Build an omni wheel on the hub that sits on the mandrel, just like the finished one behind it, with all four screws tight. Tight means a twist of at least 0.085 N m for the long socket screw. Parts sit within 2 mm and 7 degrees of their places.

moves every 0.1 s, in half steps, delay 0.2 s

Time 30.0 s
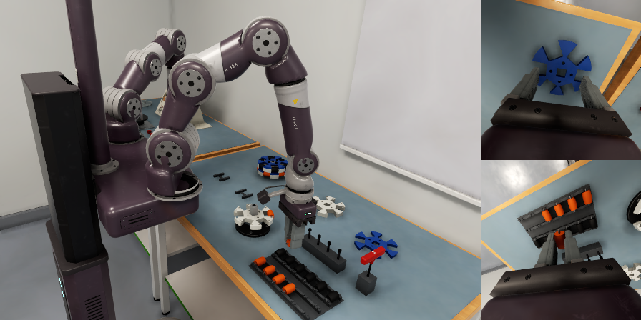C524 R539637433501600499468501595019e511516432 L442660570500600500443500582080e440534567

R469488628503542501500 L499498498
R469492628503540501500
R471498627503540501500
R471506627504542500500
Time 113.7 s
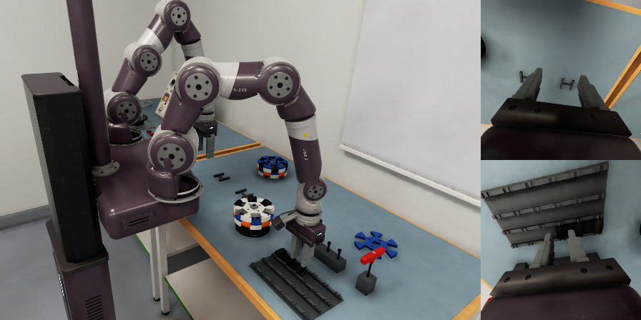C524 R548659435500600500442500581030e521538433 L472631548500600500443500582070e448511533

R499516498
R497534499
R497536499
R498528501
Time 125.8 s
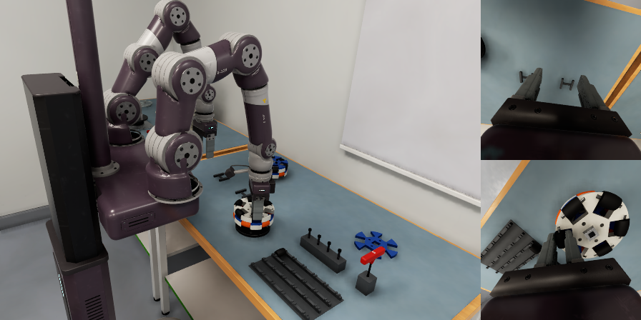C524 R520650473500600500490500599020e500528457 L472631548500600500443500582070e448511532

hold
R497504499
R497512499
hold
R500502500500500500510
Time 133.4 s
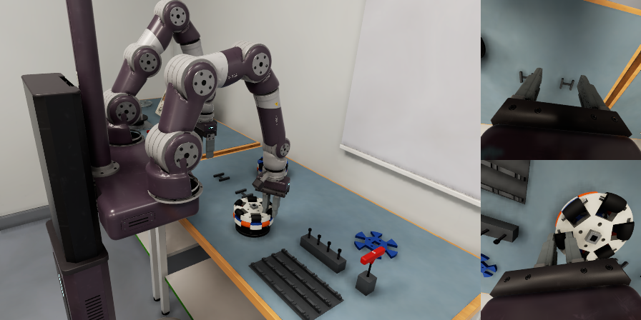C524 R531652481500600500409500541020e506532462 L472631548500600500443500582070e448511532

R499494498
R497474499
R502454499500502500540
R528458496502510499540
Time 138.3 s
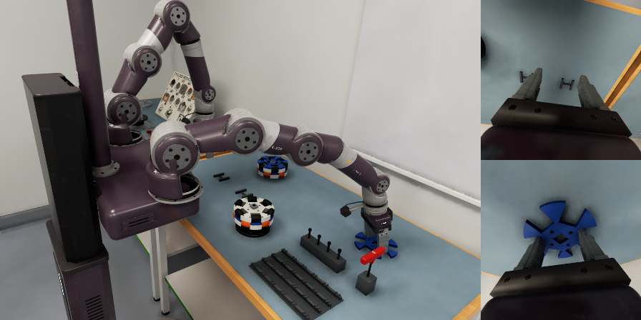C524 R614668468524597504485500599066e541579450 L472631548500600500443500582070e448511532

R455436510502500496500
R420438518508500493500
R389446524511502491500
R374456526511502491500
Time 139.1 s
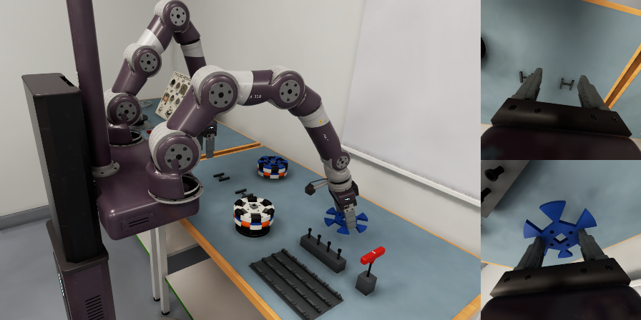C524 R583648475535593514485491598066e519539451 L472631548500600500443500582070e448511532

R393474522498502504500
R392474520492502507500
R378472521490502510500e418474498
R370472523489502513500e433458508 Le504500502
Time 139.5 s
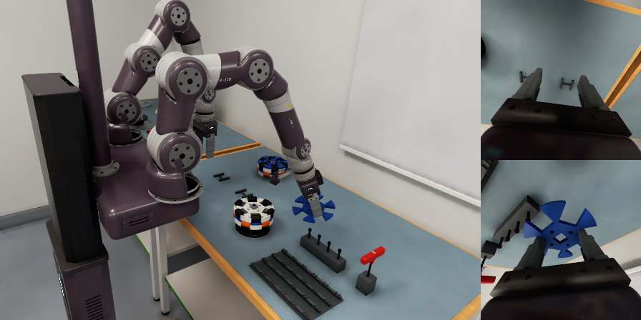C524 R559642480536592515486489598066e498533450 L472631548500600500443500582070e448511532

R366474523489504513500e448450518 Le504500500
R374482521489504513500e461454525 Le502500499
R393500518491502512500e477470532 Le500502500
R419516512492500509500e489490534
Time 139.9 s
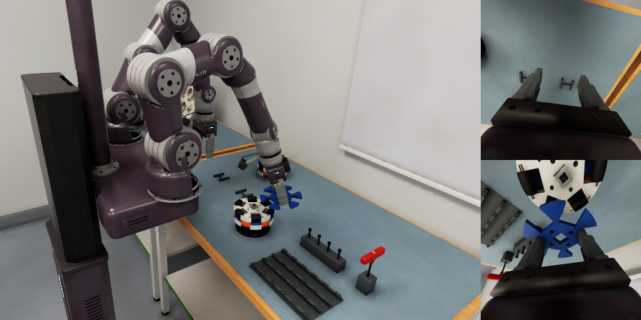C524 R532636485529595507489496599066e485524452 L472631548500600500443500582070e449511533

R456524504e501504527
R487518501e507508517
R497508499e507506508
hold
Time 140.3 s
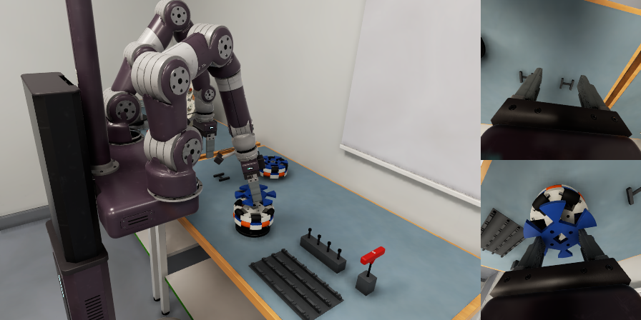C524 R518639487525597502489500599066e484524457 L472631549500600500443500582070e449510533

hold
hold
R499498498
hold
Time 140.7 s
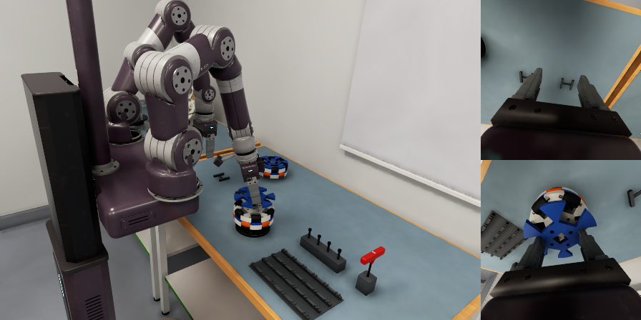C524 R518640487524597502489500599066e484524457 L472631548500600500443500582070e449510533

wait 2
R497508499501502502500
R499520498
R500526500502502499500
R500524500502502499500
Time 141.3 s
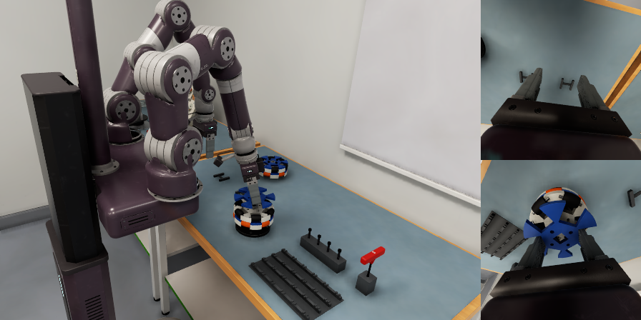C524 R518642487524597502490500600066e486526458 L472631548500600500443500582070e449510533

R499518498
R498514497
hold
R498502501
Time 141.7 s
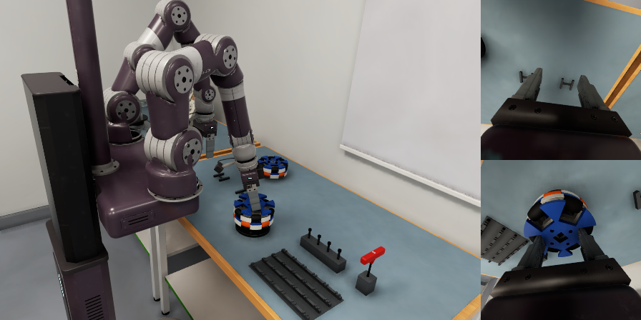C524 R518647487524597502491500600066e486530459 L472631548500600500443500582070e449510533

hold
hold
hold
R499502498
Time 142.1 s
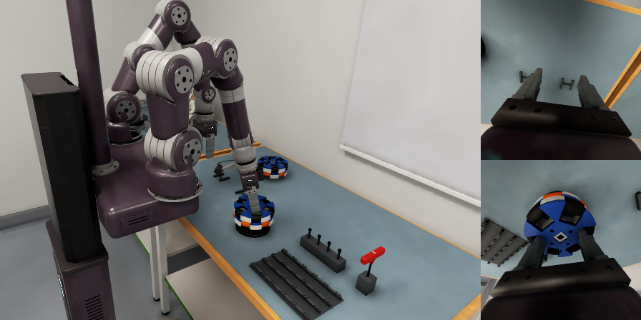C524 R518648488524597503491499600066e486530459 L472631548500600500443500582070e449510533

R499506498
R500504500
hold
hold
R499506498500500500510
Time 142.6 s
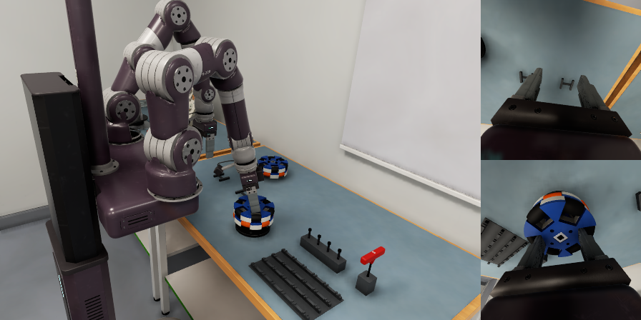C524 R518648487524597503491500600066e486531460 L472631548500600500443500582070e449510533

R499506498500500500504
hold
hold
hold
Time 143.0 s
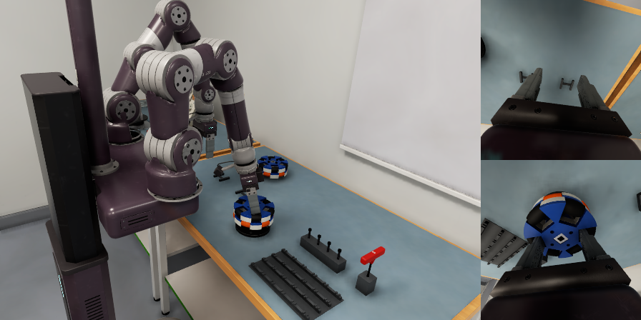C524 R518649487524597502491500600070e486532460 L472631549500600500443500582070e449510533

hold
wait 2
R500482500
R499466498
R497460499
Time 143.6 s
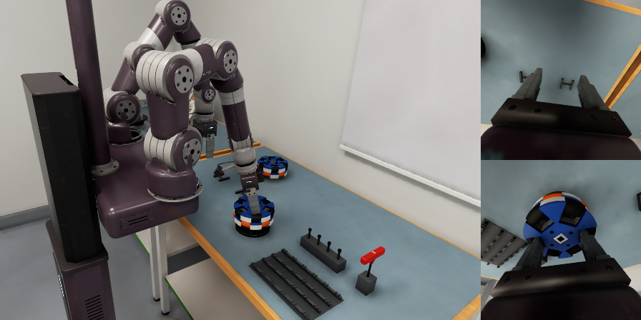C524 R518648488524597503491500600070e486530459 L472631549500600500443500582070e449510533

R502466496500498500460
R520478482499494503460
R540490466499490505472
R564498447498484508500
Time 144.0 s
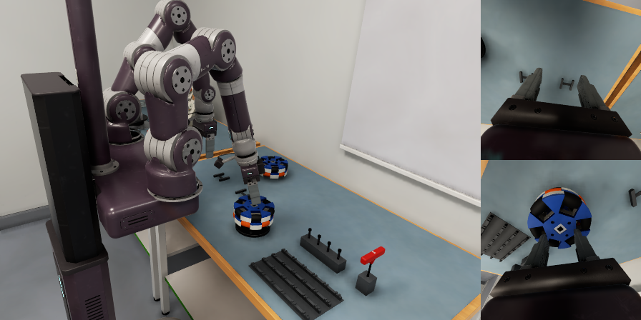C524 R520641486523597503489499599030e486524457 L472631548500600500443500582070e449510533

R582498435499480510500
R587496427499478510500
R587496427496478509500
R589496426495476507500
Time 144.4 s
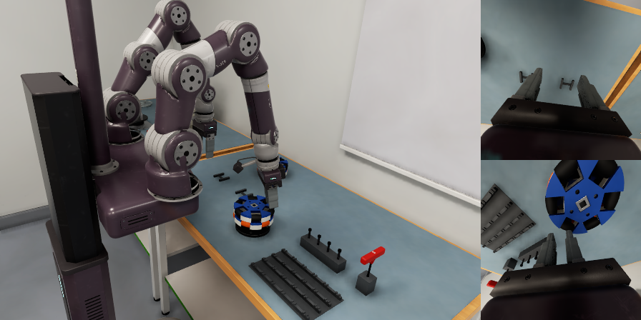C524 R536641474516599505475499597022e505520455 L472631549500600500443500582070e449510533

R591494425495476507500
R591494425495476507500
R591496425493476508500
R591500425493478508500
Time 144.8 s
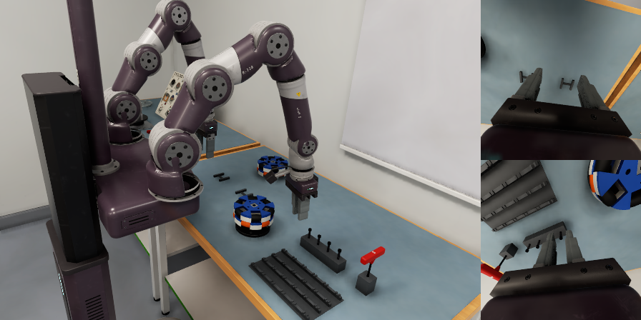C524 R555640458508600505459499591022e519521446 L472631548500600500443500582070e449510533

R587508427493478508500
R572520441494482506500
R550532458495488503500
R524532477497494499500
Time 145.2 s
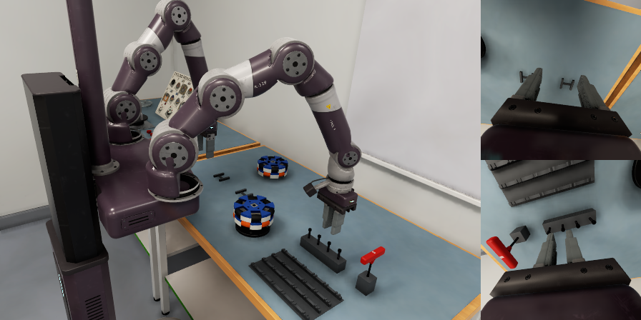C524 R573642444500600502445499584022e529530437 L472631548500600500443500582070e449510533

R507524492
R499512498
hold
R498498501
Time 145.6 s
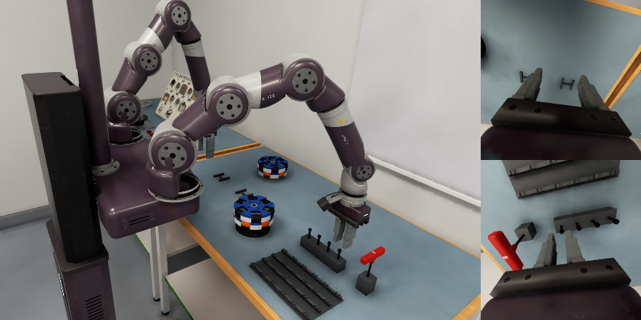C524 R577648440500600501443500582022e533536436 L472631548500600500443500582070e449510533

hold
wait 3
R497496502
hold
hold
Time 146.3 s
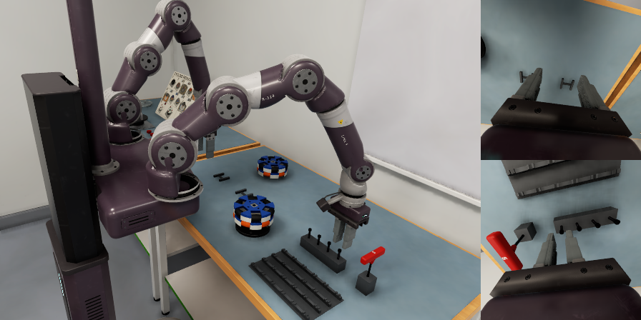C524 R577648441500600500443500582022e533536436 L472631548500600500443500582070e449510533

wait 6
R496518500500498500500
R496536500
R497536499
R497524499
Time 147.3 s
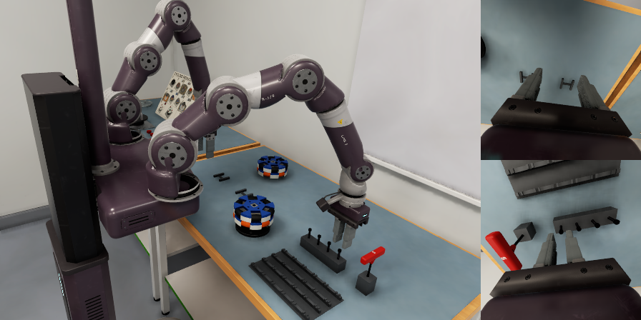C524 R576650441500600500442500582022e534538436 L472631548500600500443500582070e449510533

R497512499
hold
hold
R498496501500500500478
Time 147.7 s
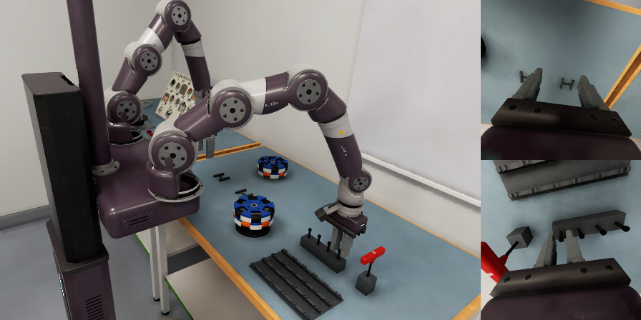C524 R576655441500600500442500582022e536541436 L472631548500600500443500582070e449510533

R498498501
hold
hold
hold
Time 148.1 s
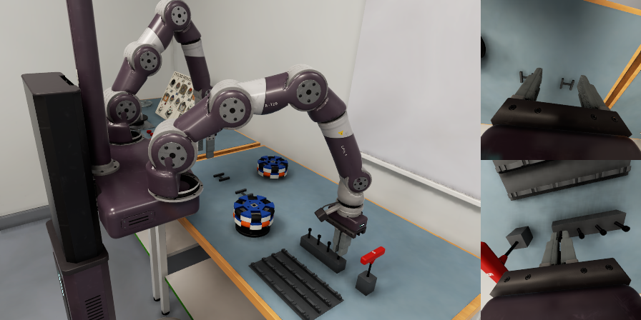C524 R576655441500600500442500582008e536541436 L472631548500600500443500582070e449510533

hold
R497478499
R497456499
R498446501
R497448502
R489444509
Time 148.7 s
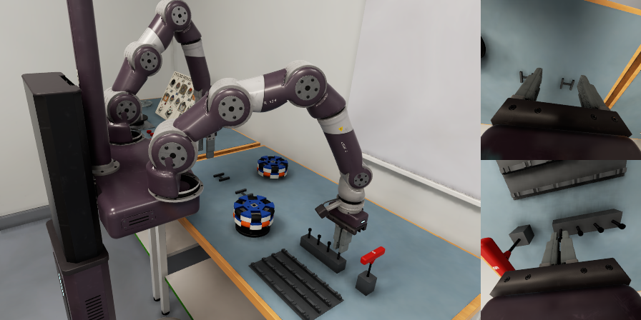C524 R576649441500600500442500582008e533536436 L472631548500600500443500582070e449510533

R479438519
R455438542
R432442562
R418452574
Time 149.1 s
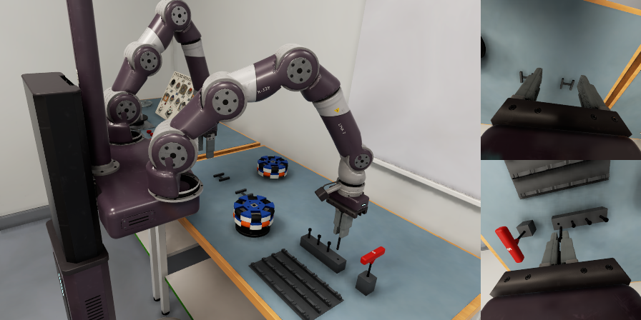C524 R573638444501600500442500582008e526526438 L472631548500600500443500582070e449510533

R411464578
R410474581
R410478581
R409482582
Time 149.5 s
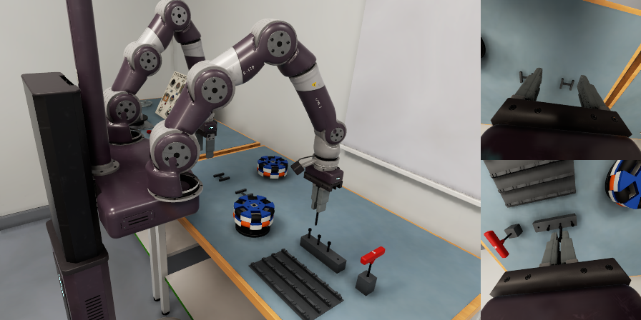C524 R556628459501600500442501582008e513516447 L472631548500600500443500582070e449510533

R409486582501500502500
R409490582
R410494581
R424508569
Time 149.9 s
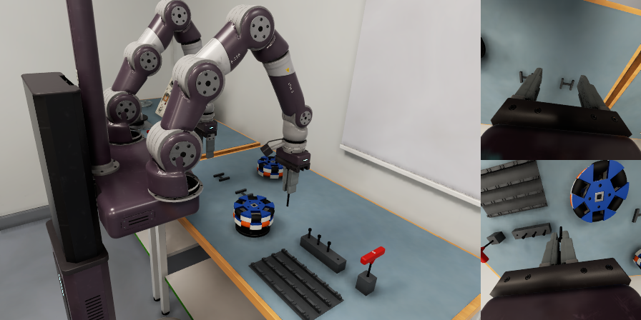C524 R537625477501600499442501582008e501511455 L472631548500600500443500582070e449510533

R444520551
R467524528
R487520510
R496512500
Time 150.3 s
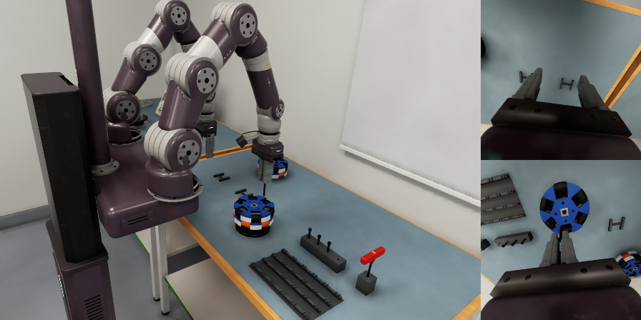C524 R523628490501600500442501582008e497513462 L472631549500600500443500582070e449510533

hold
hold
hold
hold
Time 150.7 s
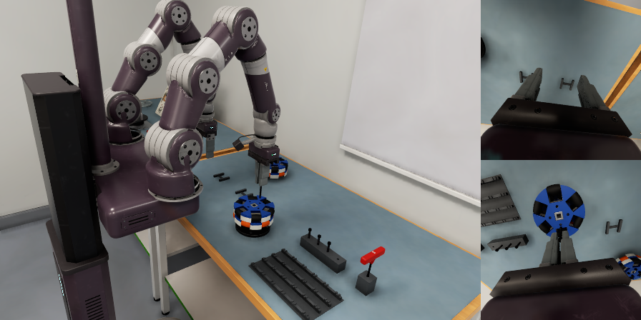C524 R522630491500600500442500582008e497513463 L472631548500600500443500582070e449510533

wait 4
R499506498498500501500
R499514498497500502500
R499518498
R499516498
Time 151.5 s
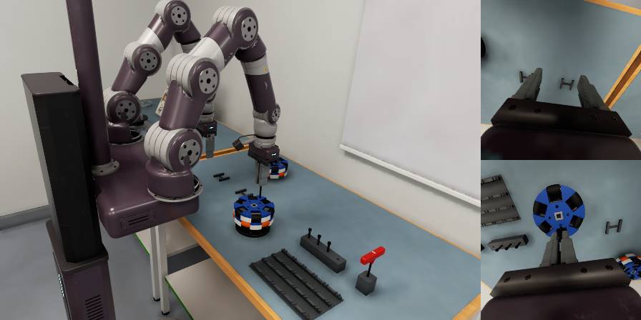C524 R523631491500600499442500582008e498515465 L472631548500600500443500582070e449510533

R499516498
R499516498
hold
hold
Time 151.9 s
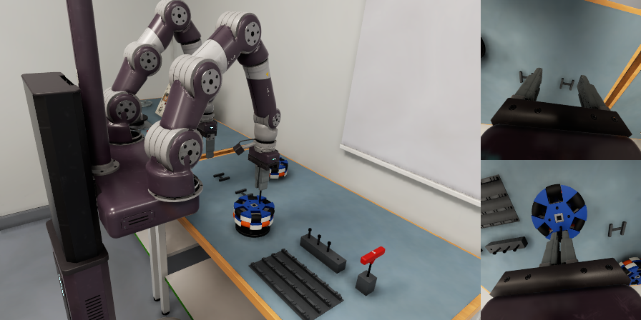C524 R523635491499600499442501582008e500517466 L472631548500600500443500582070e449510533

hold
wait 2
R499500498
hold
hold
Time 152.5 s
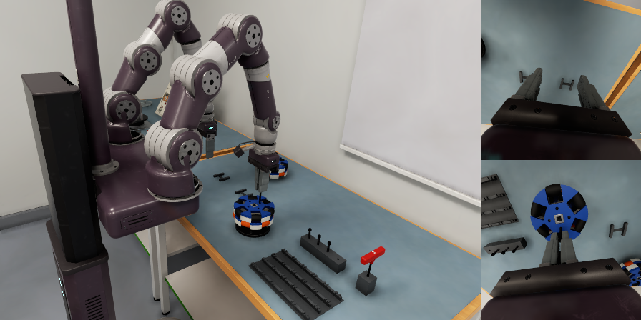C524 R523636491499600499442501582008e500517467 L472631548500600500443500582070e449510533

R499498498
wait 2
R499516498
R499536498
R499544498
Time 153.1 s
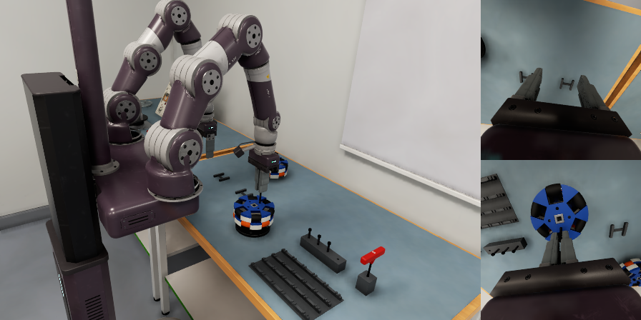C524 R523637491499600499442501582008e501518467 L472631548500600500443500582070e449510533

R499540498
R498532497
R498522497
R499510498
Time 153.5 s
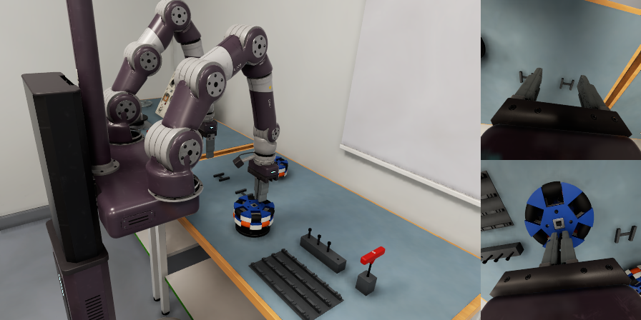C524 R523646490499600499442501582008e505525471 L472631549500600500443500582070e449510533

hold
hold
hold
R499500498500500500510
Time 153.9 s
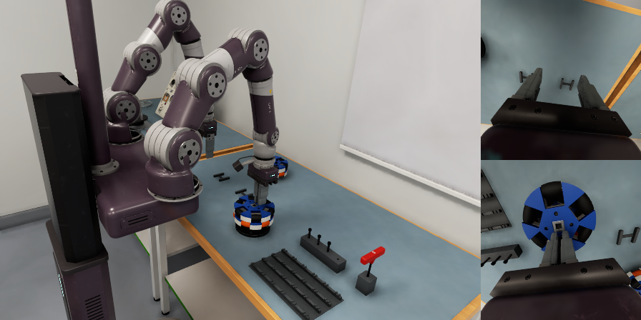C524 R523647490499600499442501582008e505526472 L472631548500600500443500582070e449510533

hold
hold
hold
R497488499
R497470499
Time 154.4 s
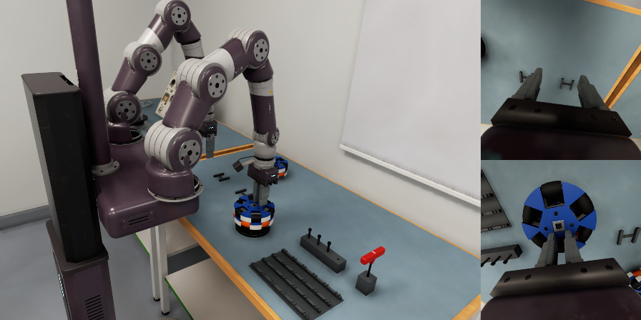C524 R523648490499600499442501582018e505526472 L472631549500600500443500582070e449510533

R509464488500500500503
R530476472
R554488453
R573494435
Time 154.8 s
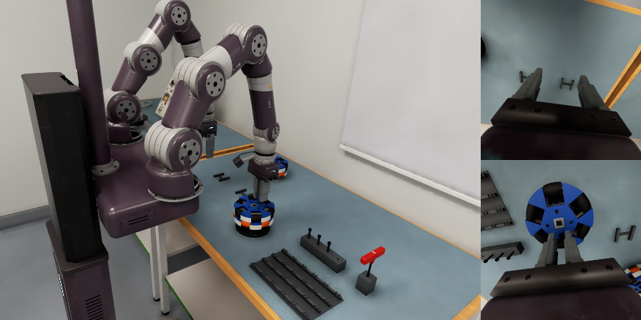C524 R524642489499600499442501582021e505522468 L472631549500600500443500582070e449510533

R585496424
R588496420502500499500
R590496419
R590496419
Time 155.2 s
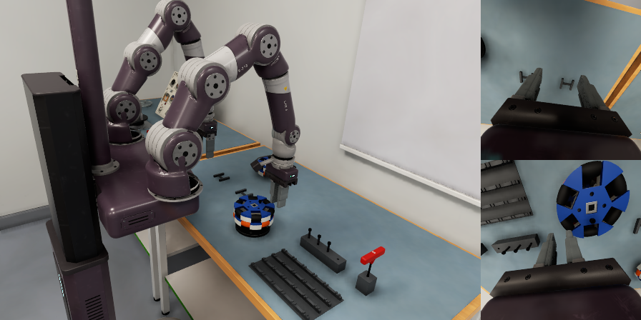C524 R541641475499600500442500582021e515523457 L472631548500600500443500582070e449510533

R588498420
R588502420498500497500
R578514430
R557530447
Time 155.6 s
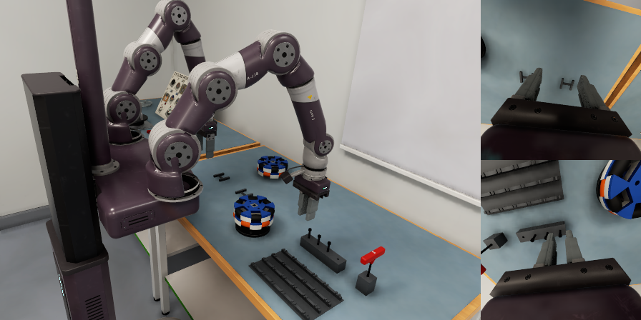C524 R560641458499600501442499582021e524527445 L472631548500600500443500582070e449510533

R537534468
R515528487
R501516497
hold
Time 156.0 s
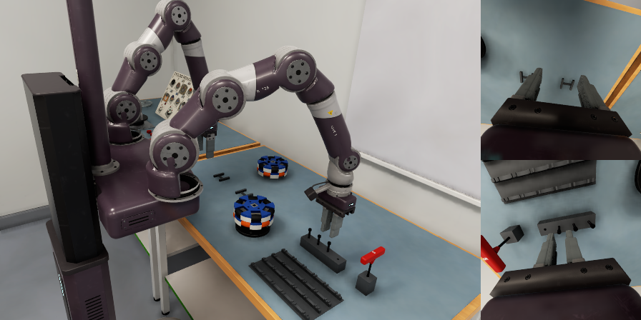C524 R571648448499600500442500582021e530534441 L472631548500600500443500582070e449510533

hold
hold
hold
hold
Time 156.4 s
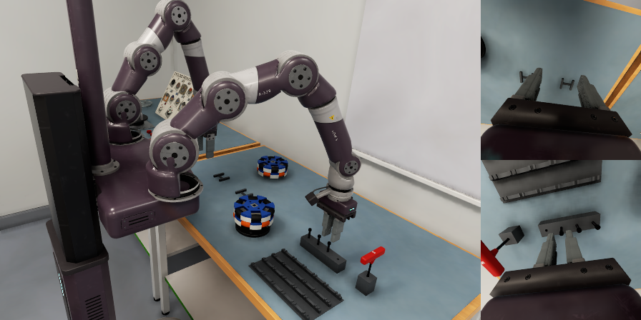C524 R571648448500600500442500582021e531534441 L472631548500600500443500582070e449510533

hold
R498498501
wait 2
R498514501
R498530501
R497532499
R497524499
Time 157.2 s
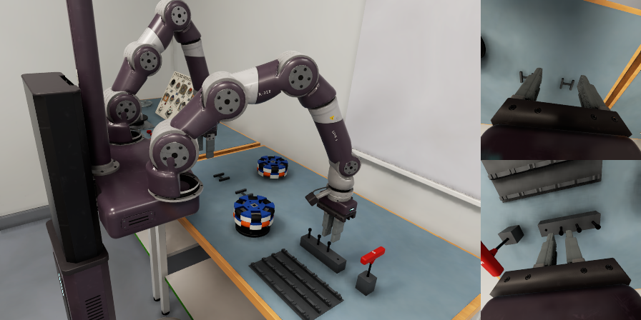C524 R571651449500600500442500582021e532537442 L472631548500600500443500582070e449510533

R497512499
hold
hold
R497498499502500499478
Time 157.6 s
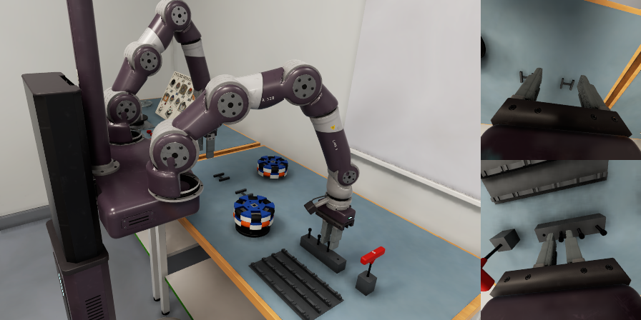C524 R571655449500600500442500582021e533540442 L472631548500600500443500582070e449510533

hold
hold
hold
hold
